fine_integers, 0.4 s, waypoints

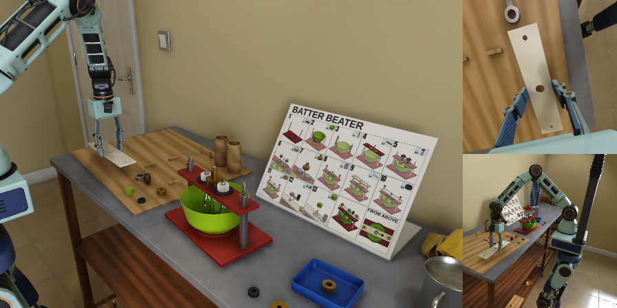R 455 274 70, -1 0 -100, -100 4 1, 59. Base. Camera -59 -905 559, 63 67 -39, 73 -68 0
45493,27401,7010,21794,-22594,-118,5942,0,0,0

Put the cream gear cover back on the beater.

45810,13774,15864,21642,-22784,-115,4965,-12,-22,-1
